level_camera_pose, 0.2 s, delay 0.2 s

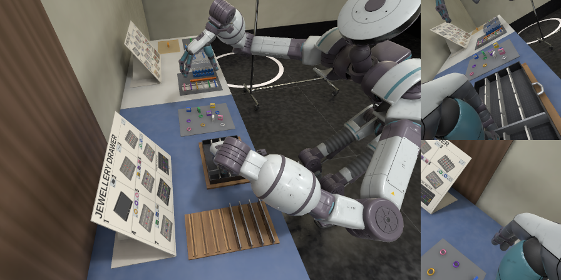R -72 508 1015, 0 100 0, -96 0 -28, 119, tips 21 -14 152, 30 130 154, 6 130 155. L 11 703 602, -1 100 9, 37 9 -93, 0, tips 22 -48 153, 25 -66 155, 9 -56 79. Base. Camera 742, -4 68 73, 100 5 0
R482627504500600500404500472119t500500500i500500500m500500500 L503676401499600509537509407000t500500500i500500500m500500500 B500500500

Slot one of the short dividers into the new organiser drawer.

L503677401496599509537510407000t502489496i502511496
